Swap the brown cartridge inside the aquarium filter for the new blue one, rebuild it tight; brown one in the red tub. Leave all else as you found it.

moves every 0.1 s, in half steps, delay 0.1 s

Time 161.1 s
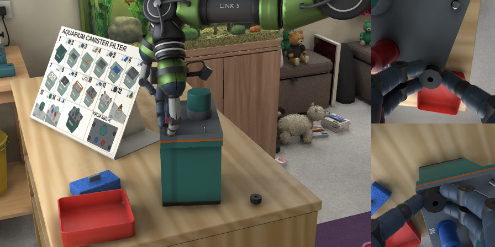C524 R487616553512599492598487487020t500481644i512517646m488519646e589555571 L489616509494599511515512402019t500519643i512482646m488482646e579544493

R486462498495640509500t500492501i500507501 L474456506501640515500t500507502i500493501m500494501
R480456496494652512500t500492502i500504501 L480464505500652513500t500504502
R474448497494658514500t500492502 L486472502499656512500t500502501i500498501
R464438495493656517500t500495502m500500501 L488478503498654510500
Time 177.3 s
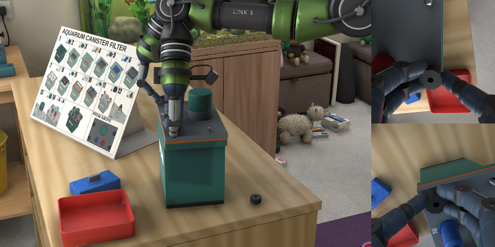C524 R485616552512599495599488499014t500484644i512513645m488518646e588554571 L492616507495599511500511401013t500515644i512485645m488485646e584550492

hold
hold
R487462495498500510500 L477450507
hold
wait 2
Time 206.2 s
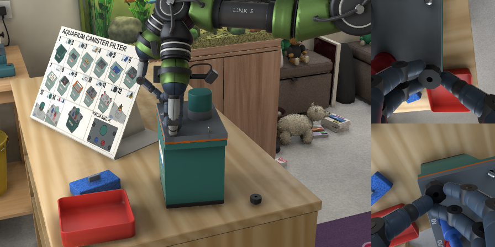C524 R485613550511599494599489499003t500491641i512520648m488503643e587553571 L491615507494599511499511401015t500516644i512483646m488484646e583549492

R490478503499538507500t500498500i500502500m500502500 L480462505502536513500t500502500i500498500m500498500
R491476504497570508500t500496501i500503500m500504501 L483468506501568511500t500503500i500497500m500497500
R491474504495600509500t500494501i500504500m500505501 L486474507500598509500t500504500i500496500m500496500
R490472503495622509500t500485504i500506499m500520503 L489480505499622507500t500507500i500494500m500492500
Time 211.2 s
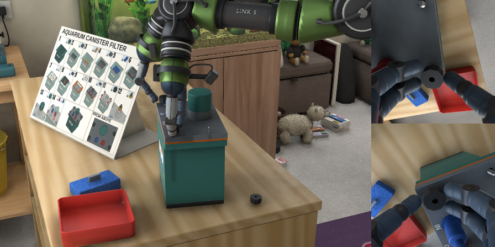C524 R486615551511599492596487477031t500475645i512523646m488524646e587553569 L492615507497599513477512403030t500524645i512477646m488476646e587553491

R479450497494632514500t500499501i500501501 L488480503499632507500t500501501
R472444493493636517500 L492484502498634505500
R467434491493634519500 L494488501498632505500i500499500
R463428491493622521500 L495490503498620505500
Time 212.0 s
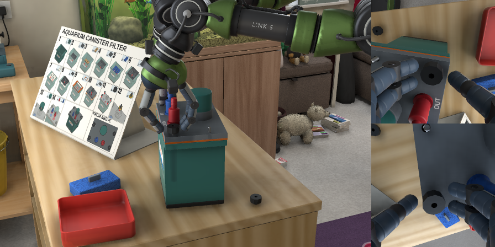C524 R487616551496599488503489401034t500474646i512524647m488525646e578543563 L491615508511599505401512497034t500526646i512475646m488475647e592558485

Ri500501500
hold
hold
Ri500502500
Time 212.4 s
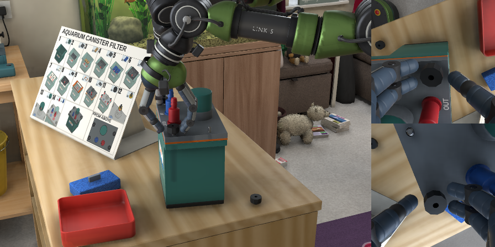C524 R487615551495599489492489401034t500474646i512524647m488525646e577542563 L491615508512599504401511508034t500526646i512475646m488475647e593558485

hold
Rt500504500i500497500m500497500 Lt500497500i500502500m500505499
Rt500505500i500495500m500496500 Lt500495500i500509500m500506499
R452418488494498525500t500505500 L495482503500498504500t500495500m500506500
R452418488494494525500t500505500i500495500m500496500 L495482503500494504500t500495500i500504500m500505500
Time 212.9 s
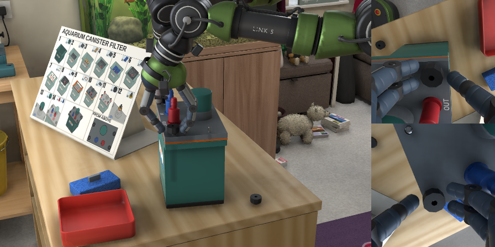C524 R486615551495599489492489401027t500477646i512521647m488522646e577541563 L491615508512599504401511507027t500523646i512479646m488479646e593558485

R455420489494488525500t500505500i500495500m500496500 L495482503500488504500t500495500i500503500m500505500
R457424490494476525500m500496500 L494482501501478506500t500492497i500506498m500506498
R461428492496462524500t500501500i500499500m500501500 L494480501501462506500t500481492i500515495m500514495
R465434492497432521500t500507497i500496498m500497499 L496478500503434505500t500483492
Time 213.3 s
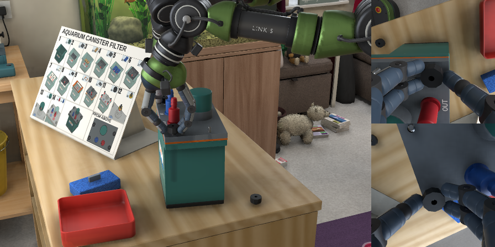C524 R486615551496599489500489401019t500481646i512517647m488518646e578543563 L491615508512599505401512500017t500518645i512483646m488484646e593558485

R470440492498404519500t500513494i500491496m500492497 L496476500503404505500t500484493i500514495m500513495
R472446493499382516500t500512495 L496476500503384507500t500485494i500511496m500511496
R477452493500374513500t500514494i500490496m500491497 L496474502503372507500t500484493i500511496m500513495
R481456493502370513500t500517493i500487495m500489496 L493468503504368509500t500483492i500512495
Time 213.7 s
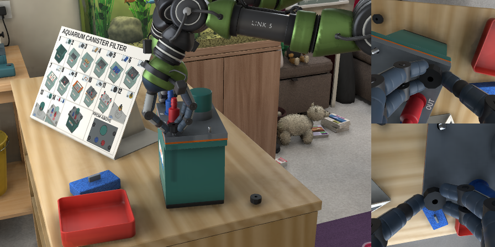C524 R485615551502599487549487414016t500483645i512516646m488517646e584550566 L491615507508599510413512452013t500516644i512486645m488485646e592557487

R484460494502370513500t500519491i500485494m500487495 L491462504505368511500t500482492i500513495m500514494
R487462495502368513500t500521490i500483493m500486494 L486456507504368513500i500512495m500513495
R487462495501372511500 L480448510505372515500
R487462495501404511500t500521490i500483493m500485494 L478446510505404515500m500512495
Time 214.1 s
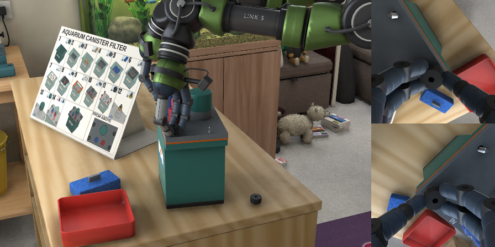C524 R485614551509599490590488459015t500484644i512515646m488516645e587553569 L492615507501599513458513410013t500517644i512486645m488486645e588554490

Rt500520491m500486495
hold
Rt500518492i500484494m500487495 L476446509505492515500
Ri500485494 Li500514494m500513494
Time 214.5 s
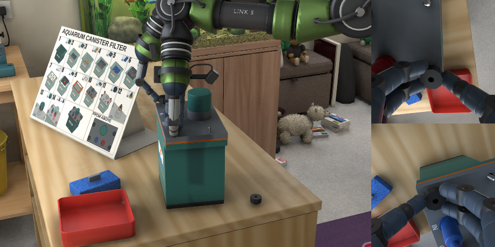C524 R485614551512599495599488499014t500484644i512515646m488516646e587553571 L492615507495599511499511401014t500516644i512486645m488486645e584550492

Rt500517493m500488495
Ri500486494
Rt500516493 Lt500480491i500515494m500514494
R488462497 L476448509
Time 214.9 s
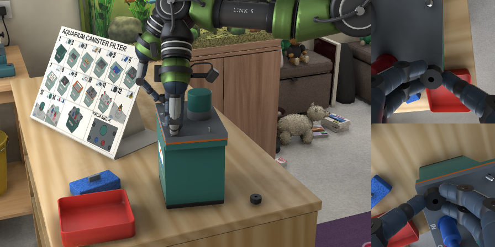C524 R485614551512599495599488499014t500484644i512515646m488516645e587553571 L492615507495599511500511401013t500516644i512486645m488486645e584550492

R488460499 L476446509
R488458499 L476444509t500484493i500512495m500510496
R488456499 L478444509t500487495i500510496m500509497
R490456498 L478444509
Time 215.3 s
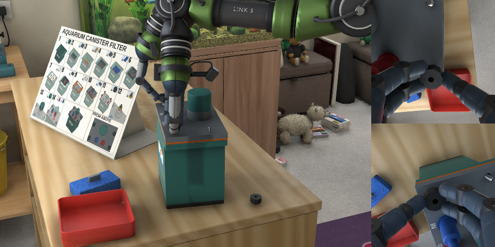C524 R485614551512599495599488499014t500484644i512515646m488516645e587554571 L492614507495599512500512401014t500516644i512485645m488486645e584550492

R490454498 L479444508t500486495i500511496
R490454498 L481444507
R488454497 L481446507
hold
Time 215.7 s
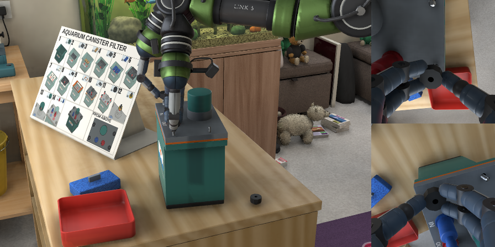C524 R485612551512599495599488499014t500484644i512515646m488516645e588554571 L492612507494599512500512401014t500516644i512485646m488485646e584550492

R487464495 Lt500488495i500511496
hold
hold
hold
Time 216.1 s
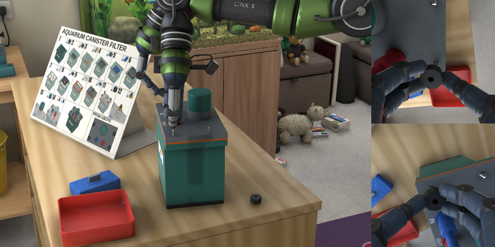C524 R485610551511599495599489499014t500484644i512515646m488516645e588554571 L491611507494599512500512401014t500516644i512485646m488485646e584550492

Lt500489496i500510496m500508497
hold
R489472496
R489474496 L482462504
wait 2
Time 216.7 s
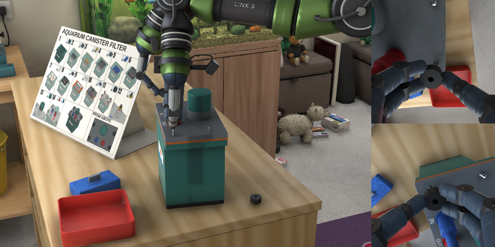C524 R485611551511599495599488499014t500484644i512515646m488516645e588554571 L492611507494599512500512401014t500516644i512485646m488485646e584550492

hold
hold
R497466512499504507500 L502460504502504508500
R507464532501510506500 L524456504501506506500
R521472558501518506500 L561464502500512504500
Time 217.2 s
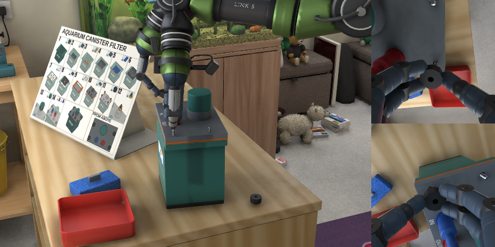C524 R485611551512599495599488499014t500484644i512515646m488516645e588554571 L492611507494599512499512401014t500516644i512485646m488485646e585550492

R534488579500526504500 L592474502499514503500
R550512594500534504500 L618484505499518503500t500487495i500512495m500510496
R561534599500538504500 L629494509499520503500t500485494i500513495m500512496
R567552599502540504500 L631514510501520502500t500483493i500515494m500513495
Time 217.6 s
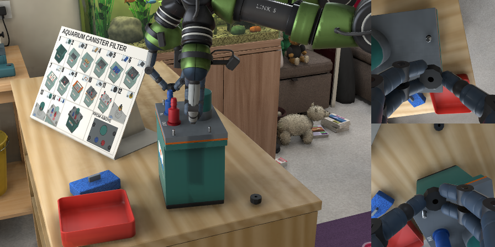C524 R492612564511599494598488484014t500484644i512515646m488516645e597561577 L507607507495599512491511401014t500516644i512485646m488485646e601562489

R569562593501542502500 L630538511500520500500
R570576586501542502500 L619566512499518498500
R574588580500540500500 L604586514499518498500t500486495i500513495m500511496
R576594575500540500500 L590606517501516497500t500490496i500510496m500508497
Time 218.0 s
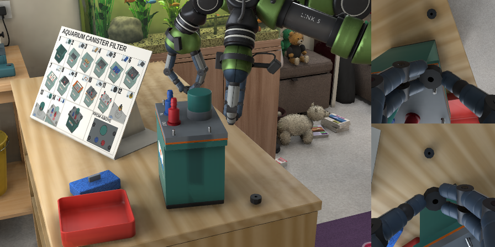C524 R503622579508599491592490462014t500484644i512515646m488516645e608567581 L526613509495599512481511402014t500516644i512485646m488485646e618570485

R577596572500540500500 L578618518501514497500
R576594570500540500500 L569622520501514497500i500509496m500507497
R575594573500540500500 L565622520499514498500t500489496i500510496m500508497
R574592571500540500500 L561620522500516500500t500486495i500512495m500510496
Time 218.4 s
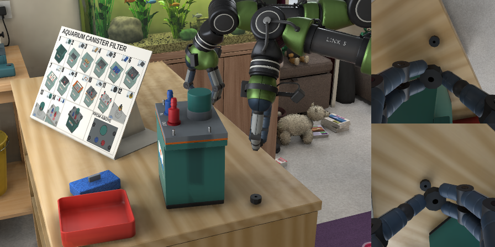C524 R514637590506599489581489443014t500484644i512515646m488516645e618571584 L538631512498599512473511404014t500517644i512485645m488485646e628573482

R570590571500538500500i500485494m500487495 L559616521500516500500t500483493i500515494m500513495
R563580565500536500500 L558606519503516501500t500482492m500514494
R554568561500534500500 L555594513503516501500
R545558552500528500500 L548580508503514501500t500483493
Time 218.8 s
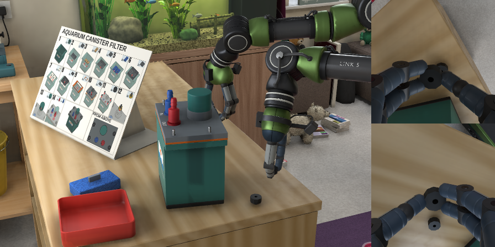C524 R524650601504599488568489427014t500484644i512515646m488516645e624572586 L547649515499599512465511407014t500516644i512485645m488485645e632574480

R533550542500522500500 L539568503500510500500
R522542527502514499500 L525554501500506500500t500486494i500514494m500512495
R513536514 L516542501t500490496i500511496m500509497
R509524505 L507526501
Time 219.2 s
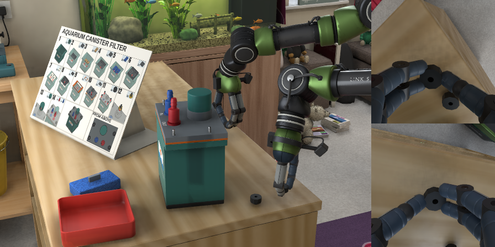C524 R529659608502599487559488420014t500484644i512515646m488516645e624572587 L553660516500599513460512409014t500516644i512485645m488485645e634574480

Lt500489496
L502504499t500488496
R504500498
hold
